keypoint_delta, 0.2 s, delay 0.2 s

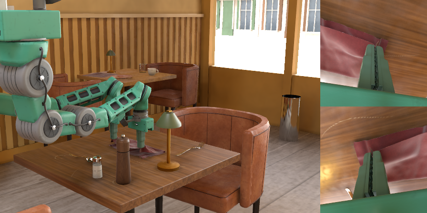R -80 568 1699, 0 100 0, -73 0 69, 2. L -210 567 1821, 0 100 0, -73 0 68, 2. Base. Camera 1351, 0 22 98, 100 0 0

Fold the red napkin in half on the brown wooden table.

R500508497502501496496501503 L500508500497500503503500496 B500500500
